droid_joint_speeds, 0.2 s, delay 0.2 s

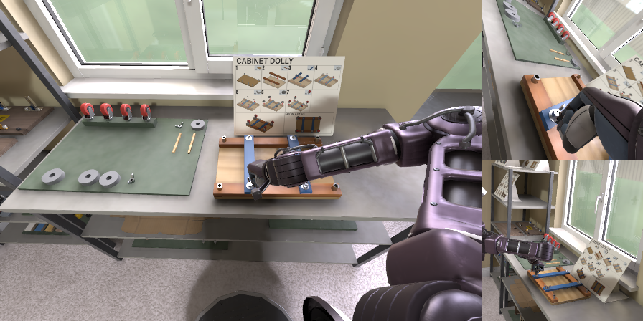R joints 94 58 -120 132 34 -57 81, 429 -147 73, 0 1 -100, 97 25 0, 0, tips 18 37 68, 14 43 106, 5 37 62, -8 34 56, -19 33 50. Torso joints 580. Base. Head -15 49. Camera 126 -23 558, 63 -17 -75, -26 -97 0

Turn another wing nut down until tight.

[-0.04, -0.22, 0.08, -0.19, 0.08, 0.00, 0.03, 1.00, 0.000, 0.000, 0.000, 0.000, 0.000, 0.000, 0.000, 0.000, 0.000, 0.000, 0.000, 0.000, 0.000, 0.000, 0.000, 0.000, 0.000, 0.000, 0.00, 0.00, 0.00]
